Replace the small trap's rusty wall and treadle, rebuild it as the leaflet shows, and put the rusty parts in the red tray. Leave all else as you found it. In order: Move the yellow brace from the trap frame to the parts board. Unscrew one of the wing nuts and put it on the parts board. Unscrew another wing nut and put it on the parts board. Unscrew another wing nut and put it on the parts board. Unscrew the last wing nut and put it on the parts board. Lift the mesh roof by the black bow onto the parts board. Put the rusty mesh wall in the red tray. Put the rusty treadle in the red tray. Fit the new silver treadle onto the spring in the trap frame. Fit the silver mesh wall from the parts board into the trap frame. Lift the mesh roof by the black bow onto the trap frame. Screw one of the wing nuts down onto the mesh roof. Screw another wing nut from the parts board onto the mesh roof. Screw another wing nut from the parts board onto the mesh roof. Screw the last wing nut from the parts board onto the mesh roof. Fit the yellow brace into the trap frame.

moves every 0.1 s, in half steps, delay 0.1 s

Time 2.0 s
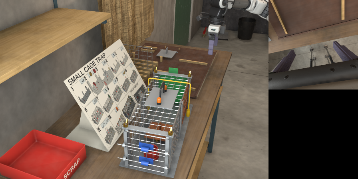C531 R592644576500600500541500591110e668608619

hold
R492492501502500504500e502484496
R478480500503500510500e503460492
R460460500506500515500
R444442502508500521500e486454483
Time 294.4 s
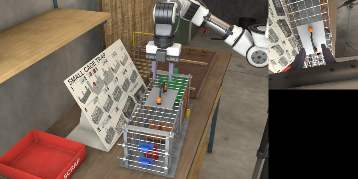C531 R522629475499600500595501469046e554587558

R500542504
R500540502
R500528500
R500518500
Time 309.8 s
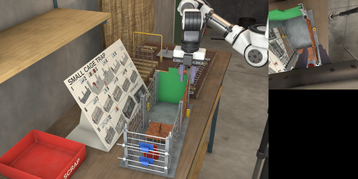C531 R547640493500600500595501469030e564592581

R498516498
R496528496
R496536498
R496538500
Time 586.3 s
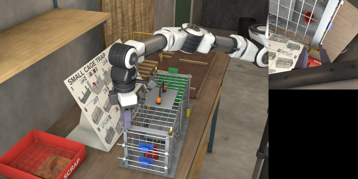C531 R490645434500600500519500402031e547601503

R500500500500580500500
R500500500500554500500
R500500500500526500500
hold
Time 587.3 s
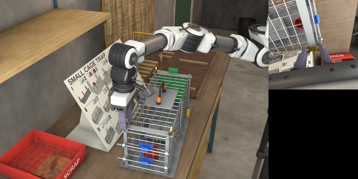C531 R490645434500600500469500405042e548600502

hold
R500500500500496500500
R500500500500476500500
R500500500500450500500
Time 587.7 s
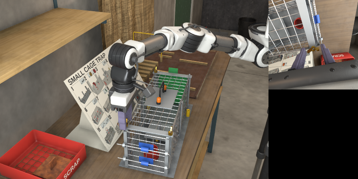C531 R489645434500600500470500405043e548600502

R498500500500422500500
R498500500500404500500
R500500500500394500500
R500500500500390500500
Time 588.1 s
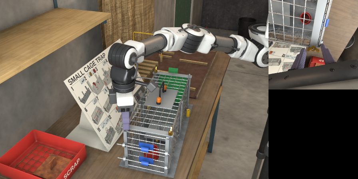C531 R489645434500600500519500402043e547601502

R500500500500390500500
R500500498500390500500
R500500500500390500500
R500500500500390500500
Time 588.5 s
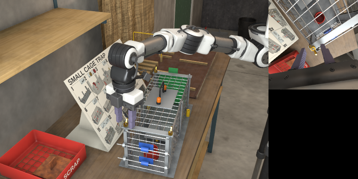C531 R489645434500600500582500443043e547602502

R500498500500392500500
R500500500500392500500
R500500500500390500500
R500500500500390500500
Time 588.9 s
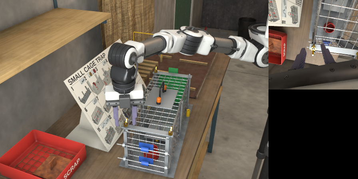C531 R489645434500600500599500516043e547603502

R500500500500390500500
R500500500500394500500
R502500500500410500500
R502500500500432500500
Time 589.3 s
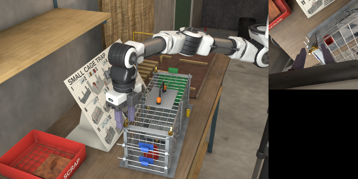C531 R489645434500600500559500580043e546604503

R500500500500462500500
R500500500500486500500
hold
hold
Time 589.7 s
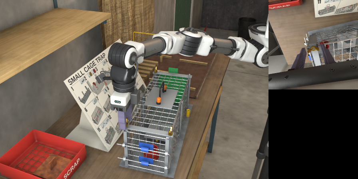C531 R490645434500600500531500595043e546604503

R500498500500500500460
R500498500500500500460
R500500500500500500460
hold
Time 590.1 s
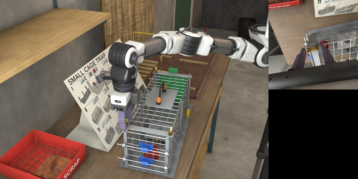C531 R490645434500600500531500595040e546604503

R500500500500500500467
hold
R500500500500504500500
R500500500500524500500
R498500500500548500500
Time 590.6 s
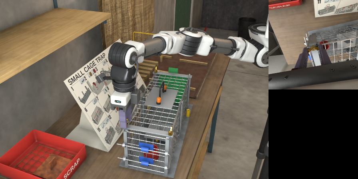C531 R490645434500600500532500595031e546604503

R498500500500576500500
R498500500500598500500
R498500500500608500500
R498500500500610500500
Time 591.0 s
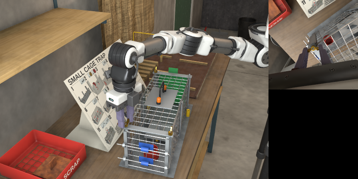C531 R490645434500600500572500569031e546604503

R498500500500610500500
R500500500500610500500
R500500500500610500500e504490500
R500500500500610500500
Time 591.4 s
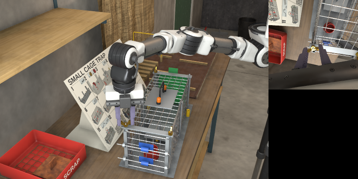C531 R489645434500600500600500498031e547603503

R500500500500610500500
R500500500500610500500
R500500500500610500500
R500500500498610500500
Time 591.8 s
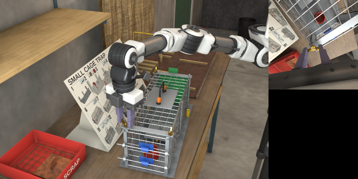C531 R489645434500600500570500429031e547601502

R500500500498608500500
R500500500500606500500
R500500500500590498500
R500500500498568500500
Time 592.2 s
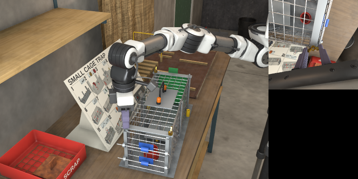C531 R489645434500600500501500400031e548600502

R500500500498538500500
R500500500500516500500
hold
hold
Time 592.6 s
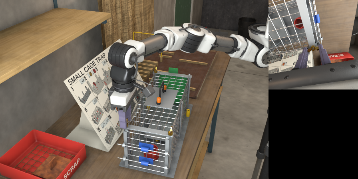C531 R489645435500600500469500405031e548600502

R500500500500500500515
R500500500500500500512
hold
hold
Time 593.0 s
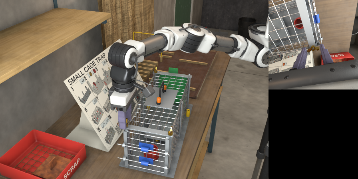C531 R489645434500600500469500405045e548600502

R500500500500496500500
R500500500500476500500
R500500500500450500500
R500500500500422500500
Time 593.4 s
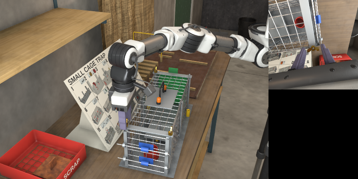C531 R489645434500600500479500402043e548600502

R500500500500402500500
R500500500500394500500
R500500502500392500500
R500500500500390500500
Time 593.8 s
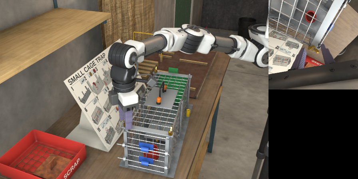C531 R489645435500600500546500411043e547601502

R502500500500390500500
R502502500500390500500
R500502500500390500500
R500500500500390500500
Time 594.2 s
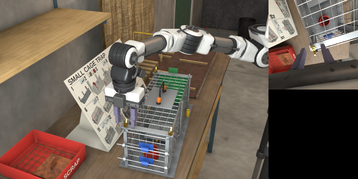C531 R490645435500600500595500469043e547602503

R500498498500390500500
R500498500500392500500
R500500498500392500500
R500500500500390500500
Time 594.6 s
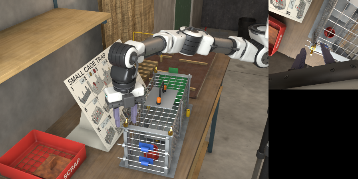C531 R490645434500600500590500544043e547603503

R500500498500392500500
R500502500500410500500
R500502500500432500500
R500500500500462500500
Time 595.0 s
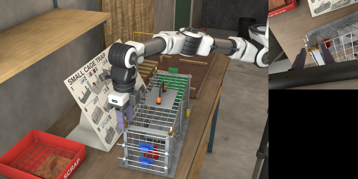C531 R490645434500600500541500591043e546604502

hold
hold
hold
R500500502500500500460
R500500500500500500460
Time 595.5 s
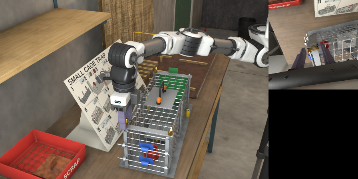C531 R490645434500600500531500595043e546604502

R500500500500500500460
R500500500500500500460
hold
hold
R500500500500504500500
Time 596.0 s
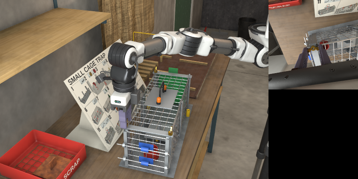C531 R490645434500600500531500595031e546604503

R500500498500524500500
R500500498500548500500
R500500500500576500500
R498500500500598500500
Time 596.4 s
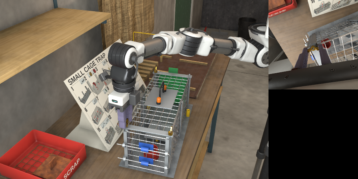C531 R490645434500600500551500586031e546604502

R500500500500608500500
R500500500500610500500
R500500500500610500500
R500500500500610500500e504488500
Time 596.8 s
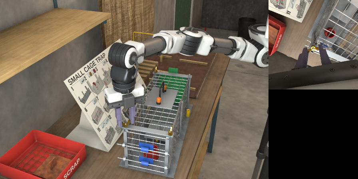C531 R490645434500600500596500527031e546603503

R500500500500610500500
R502500500500610500500
R502500500500608500500
R502500500500608500500
